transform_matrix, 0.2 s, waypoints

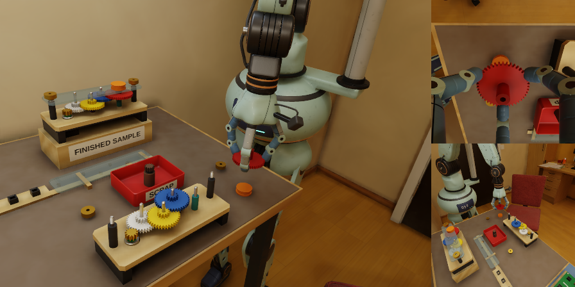R 348 148 96, 0 0 -100, 78 -63 0, 59, tips 0 -37 146, 32 19 146, -32 18 146. Base. Camera 902 434 452, -73 -49 -48, -60 80 10
matrix: 0.631 0.776 -0.001 0.348 0.776 -0.631 -0.005 0.148 -0.004 0.002 -1.000 0.096; gripper: 0.059; thumb: 0.000 -0.037 0.146; index: 0.032 0.019 0.146; middle: -0.032 0.018 0.146
base: 0.000 0.000 0.000

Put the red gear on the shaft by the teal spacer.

matrix: 0.631 0.776 -0.004 0.379 0.776 -0.631 -0.006 0.146 -0.007 0.001 -1.000 0.122; gripper: 0.044; thumb: 0.000 -0.025 0.143; index: 0.016 0.009 0.141; middle: -0.016 0.009 0.141
